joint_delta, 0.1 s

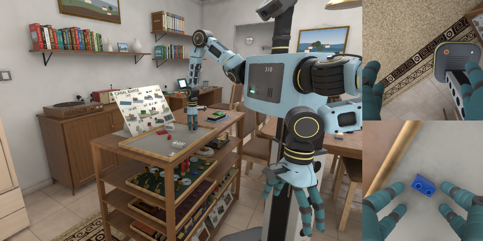R joints -31 146 -47 125 11 10 38, 222 -493 27, 0 0 -100, 26 97 -1, 48, tips 19 -32 131, 19 32 131, -19 32 131, -19 -32 131. L joints 71 101 -92 137 -103 73 -52, 282 344 69, 0 0 -100, 0 -100 0, 112, tips 19 66 131, 19 -66 131, -19 -66 131, -19 66 131. Torso joints 740. Base. Camera 663 667 421, -29 -92 -27, -95 31 -2

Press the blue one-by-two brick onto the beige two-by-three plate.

R493502494493560508568501t500500500i500501500m500500500r500500500 B500500500
